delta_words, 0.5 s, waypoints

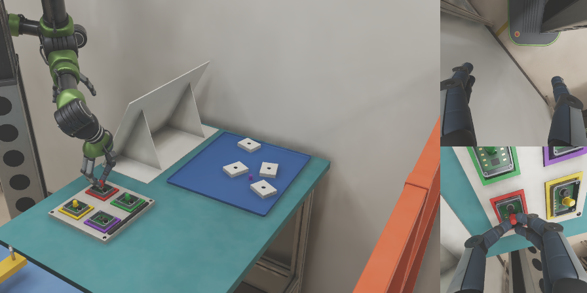R -348 778 1138, -8 100 -3, -67 -8 -74, 4, tips 0 -11 145, 12 11 146, -12 8 145. L -561 750 1673, 12 99 3, -96 12 -25, 126, tips 0 75 145, 12 -74 147, -12 -74 147. Base. Camera 1695, 0 50 86, 100 -1 0

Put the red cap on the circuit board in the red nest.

R left 2 down 9 away 2 tipaway 0 close 4t500503499i500495498m500500500 L right 0 tipaway 0 B500500500
